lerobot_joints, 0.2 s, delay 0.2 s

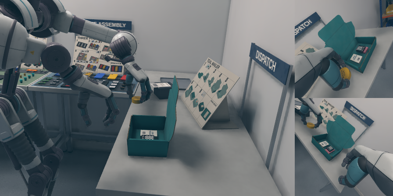R joints 64 107 -62 127 86 -35 7, 483 -493 1050, 0 0 -100, 95 32 0, 36, tips 21 30 153, 30 86 154, 6 86 154. L joints 87 29 -83 120 41 -78 60, 586 -103 991, 0 1 -100, -86 51 1, 43, tips 22 -25 153, 30 -89 155, 6 -89 155. Torso joints 515. Base. Camera 672 -1303 1447, -3 93 -36, 100 5 4
{"right_j1.pos": 64.2, "right_j2.pos": 106.6, "right_j3.pos": -62.0, "right_j4.pos": 126.5, "right_j5.pos": 86.1, "right_j6.pos": -34.6, "right_j7.pos": 7.2, "right_grip.pos": 30, "right_thumb_x.pos": 21.4, "right_thumb_y.pos": 29.9, "right_thumb_z.pos": 153.3, "right_index_x.pos": 30.0, "right_index_y.pos": 85.8, "right_index_z.pos": 154.3, "right_middle_x.pos": 5.6, "right_middle_y.pos": 86.3, "right_middle_z.pos": 154.3, "left_j1.pos": 87.4, "left_j2.pos": 28.7, "left_j3.pos": -82.7, "left_j4.pos": 119.8, "left_j5.pos": 41.2, "left_j6.pos": -77.7, "left_j7.pos": 60.1, "left_grip.pos": 36, "left_thumb_x.pos": 22.0, "left_thumb_y.pos": -25.0, "left_thumb_z.pos": 153.4, "left_index_x.pos": 29.7, "left_index_y.pos": -88.9, "left_index_z.pos": 154.8, "left_middle_x.pos": 5.7, "left_middle_y.pos": -88.6, "left_middle_z.pos": 154.5, "t1.pos": 514.9, "forward.pos": 0.0, "left.pos": 0.0, "turn_left.pos": 0.0}

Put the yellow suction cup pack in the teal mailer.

{"right_j1.pos": 64.1, "right_j2.pos": 106.5, "right_j3.pos": -62.1, "right_j4.pos": 126.4, "right_j5.pos": 86.1, "right_j6.pos": -34.5, "right_j7.pos": 7.1, "right_grip.pos": 30, "right_thumb_x.pos": 21.7, "right_thumb_y.pos": 29.8, "right_thumb_z.pos": 153.3, "right_index_x.pos": 30.0, "right_index_y.pos": 85.8, "right_index_z.pos": 154.2, "right_middle_x.pos": 5.7, "right_middle_y.pos": 86.8, "right_middle_z.pos": 154.3, "left_j1.pos": 89.3, "left_j2.pos": 26.6, "left_j3.pos": -83.8, "left_j4.pos": 113.8, "left_j5.pos": 50.2, "left_j6.pos": -65.8, "left_j7.pos": 41.8, "left_grip.pos": 24, "left_thumb_x.pos": 23.7, "left_thumb_y.pos": -46.6, "left_thumb_z.pos": 149.1, "left_index_x.pos": 29.1, "left_index_y.pos": -74.3, "left_index_z.pos": 151.7, "left_middle_x.pos": 5.6, "left_middle_y.pos": -80.7, "left_middle_z.pos": 152.5, "t1.pos": 515.3, "forward.pos": 0.0, "left.pos": 0.0, "turn_left.pos": 0.0}
